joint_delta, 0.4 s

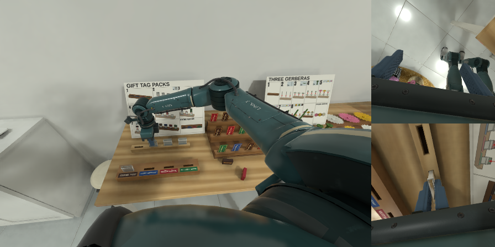R joints 86 18 -105 73 -89 73 -11, 529 -80 55, 0 0 -100, 92 -39 0, 8. L joints 83 85 -74 120 94 -98 36, 352 378 213, 0 0 -100, 0 -100 0, 110. Torso joints 382. Base. Head -28 42. Camera 103 -39 537, 65 -35 -67, -47 -88 0

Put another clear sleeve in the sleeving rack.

R528511511536511525520492 L500500500501500500500500 B500500500
